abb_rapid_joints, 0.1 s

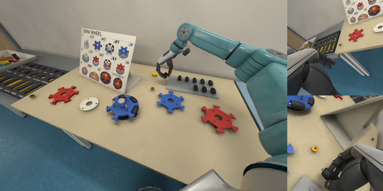R joints 108 53 -83 75 100 -78 -29, 609 -339 76, -12 -19 -98, 63 74 -22, 19, tips 15 29 124, 24 64 125, 6 64 125. L joints -60 82 134 120 105 -109 26, 331 437 268, 0 0 -100, -100 0 0, 96, tips 15 12 123, 21 -106 124, 4 -106 125. Torso joints 178. Base. Head -23 44. Camera 202 -32 383, 66 -27 -70, -38 -92 0
T_ROB_R: MoveAbsJ [108.1,53.2,-82.7,74.8,99.6,-78.1,-28.8], vmax, fine, tool0;
T_ROB_R: g_MoveTo 19.4;
T_ROB_R: Set_thumb [15.0,29.5,124.4];
T_ROB_R: Set_index [24.1,63.9,125.4];
T_ROB_R: Set_middle [6.4,63.8,125.0];
T_ROB_L: MoveAbsJ [-59.7,82.5,134.3,120.1,104.5,-108.5,26.0], vmax, fine, tool0;
T_ROB_L: g_MoveTo 96.0;
T_ROB_L: Set_thumb [15.1,12.0,123.1];
T_ROB_L: Set_index [21.2,-105.7,124.2];
T_ROB_L: Set_middle [4.0,-106.2,125.3];
Set_torso [177.6];
Set_base [0.0,0.0,0.0];
Set_head [-22.5,44.3];

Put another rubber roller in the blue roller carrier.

T_ROB_R: MoveAbsJ [110.0,51.7,-84.8,85.4,96.5,-78.6,-16.0], vmax, fine, tool0;
T_ROB_R: g_MoveTo 4.7;
T_ROB_R: Set_thumb [16.0,35.2,123.4];
T_ROB_R: Set_index [23.7,60.9,124.7];
T_ROB_R: Set_middle [6.3,60.7,124.0];
Set_head [-22.4,44.3];
